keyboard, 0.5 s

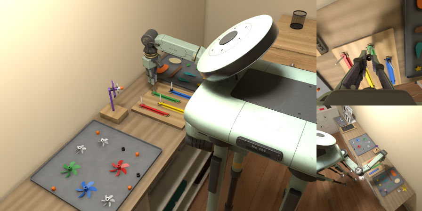R -77 923 1295, 0 100 0, 77 1 64, 14. Base. Camera 1041, -3 65 76, 100 5 0

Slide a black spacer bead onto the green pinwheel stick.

> f7 w2 l1 x14
